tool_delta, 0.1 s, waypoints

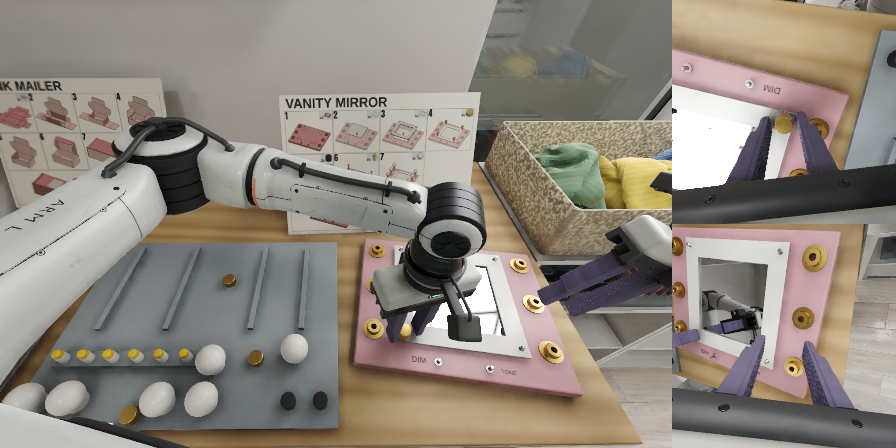R 364 422 229, -40 91 5, 91 41 -12, 50. L 114 465 202, 0 100 0, -97 0 -26, 34. Base. Camera 512, 0 73 69, 100 0 0

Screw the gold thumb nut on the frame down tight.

R500500501499500500500 L500501500500500447500 B500500500
